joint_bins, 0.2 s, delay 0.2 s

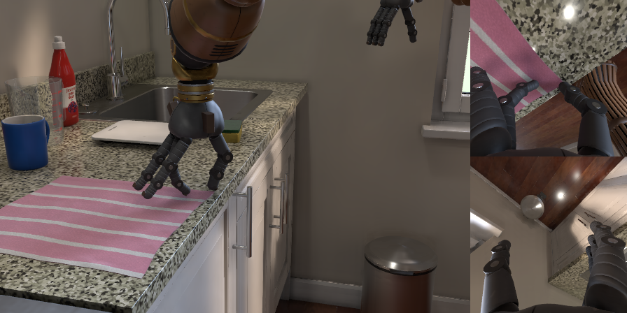R joints 53 0 61 0 -114 -90, 699 -236 1114, 0 0 -100, 0 100 0, 126, tips 0 -75 145, 23 74 147, 0 74 147, -23 74 147. L joints -30 76 98 71 -64 97, 350 567 937, -2 0 -100, -3 -100 0, 33, tips 0 26 145, 23 -99 132, 0 -24 147, -23 -99 132. Torso joints 915. Camera -432 949 1263, 82 -48 -30, -50 -86 0

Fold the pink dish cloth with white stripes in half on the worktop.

128 128 128 128 128 128 255 128 128 128 128 128 128 128 128 128 128 128 128 130 124 127 125 126 127 67 128 128 128 128 128 128 128 128 128 128 128 128 128
